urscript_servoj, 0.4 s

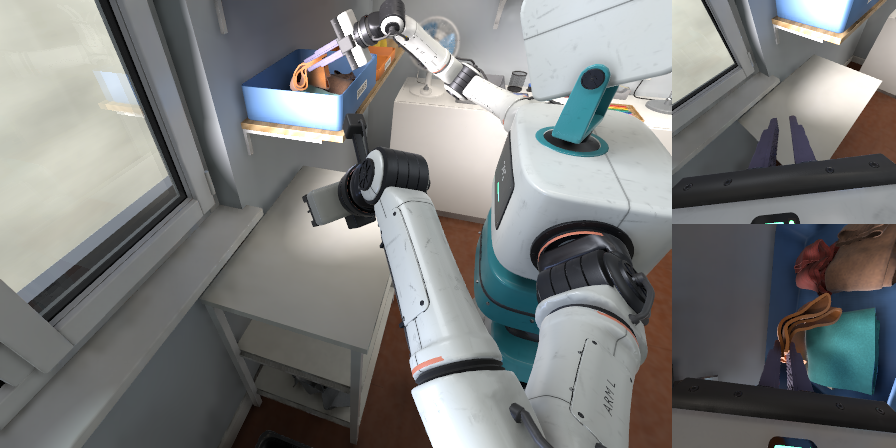R joints 89 53 -53 95 -128 78 126, 667 -348 1264, 88 -6 -47, -47 3 -88, 10. L joints 127 69 -99 131 -82 57 26, 445 144 1167, 55 -49 -67, -66 -75 0, 20. Torso joints 376. Base. Camera 254 578 1545, 27 -70 -66, -94 -34 -2
servoj([1.5516, 0.9310, -0.9183, 1.6541, -2.2253, 1.3561, 2.2019]) # right
rq_move(235) # right
servoj([2.2187, 1.2111, -1.7257, 2.2846, -1.4310, 0.9865, 0.4487]) # left
rq_move(215) # left
set_torso([0.376])
set_base([0.000, 0.000, 0.0000])

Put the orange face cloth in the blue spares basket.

servoj([1.6082, 0.8411, -0.9576, 1.6393, -2.2436, 1.5560, 2.3164]) # right
rq_move(244) # right
set_base([0.000, 0.000, 0.0004])
